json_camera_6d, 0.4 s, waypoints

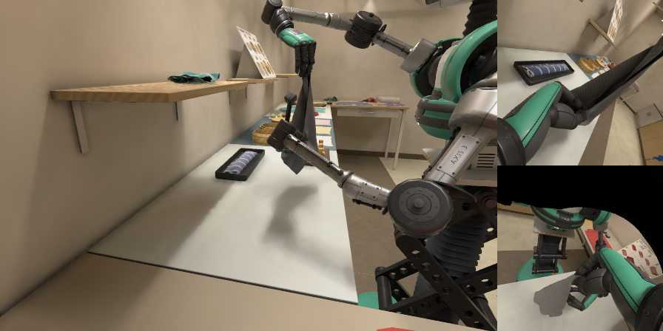R 180 -292 853, 18 91 37, 60 20 -78, 0, tips 13 41 124, 20 50 125, 5 49 126, -12 47 122, -28 49 109. L 173 -88 881, 78 9 62, 60 16 -78, 0, tips 15 -39 125, 22 -50 126, 4 -48 126, -13 -47 122, -28 -49 109. Base. Camera 406, 0 -94 -33
{"right": {"position": [0.180, -0.292, 0.853], "rotation": [0.782, -0.362, 0.507, 0.596, 0.198, -0.778], "gripper": 0.000, "thumb": [0.013, 0.041, 0.124], "index": [0.020, 0.050, 0.125], "middle": [0.005, 0.049, 0.126], "ring": [-0.012, 0.047, 0.122], "little": [-0.028, 0.049, 0.109]}, "left": {"position": [0.173, -0.088, 0.881], "rotation": [0.173, -0.983, -0.069, 0.602, 0.161, -0.782], "gripper": 0.000, "thumb": [0.015, -0.039, 0.125], "index": [0.022, -0.050, 0.126], "middle": [0.004, -0.048, 0.126], "ring": [-0.013, -0.047, 0.122], "little": [-0.028, -0.049, 0.109]}, "base": [0.000, 0.000, 0.000]}

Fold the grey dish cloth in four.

{"right": {"position": [0.181, -0.292, 0.853], "rotation": [0.782, -0.362, 0.508, 0.596, 0.198, -0.778], "gripper": 0.001, "thumb": [0.017, 0.062, 0.116], "index": [0.019, 0.037, 0.120], "middle": [0.005, 0.042, 0.122], "ring": [-0.012, 0.047, 0.122], "little": [-0.028, 0.049, 0.109]}, "left": {"position": [0.173, -0.088, 0.880], "rotation": [0.177, -0.982, -0.065, 0.603, 0.160, -0.782], "gripper": 0.000, "thumb": [0.017, -0.062, 0.116], "index": [0.020, -0.037, 0.120], "middle": [0.004, -0.042, 0.122], "ring": [-0.013, -0.047, 0.122], "little": [-0.028, -0.050, 0.109]}, "base": [0.000, 0.000, 0.000]}
